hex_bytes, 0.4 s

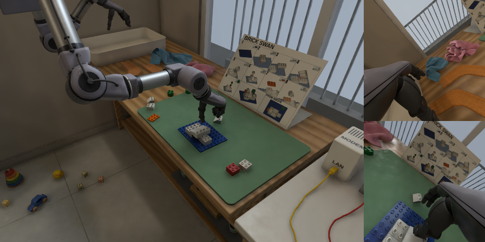R 105 554 771, -1 100 -1, 81 2 58, 55, tips 15 12 125, 24 82 126, 5 82 125, -11 40 66, -27 38 59. L -347 369 1370, 0 100 0, -82 0 -58, 96, tips 15 12 123, 26 -105 124, 5 -106 125, -16 -106 122, -40 -102 103. Base. Camera 631, -1 60 80, 100 1 0

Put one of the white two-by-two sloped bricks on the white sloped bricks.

85D9497FE7DD7F65296D5800800800800800800800800800800800800800800800800800800800800800000800800800800800800800800800800800800800800800800800800
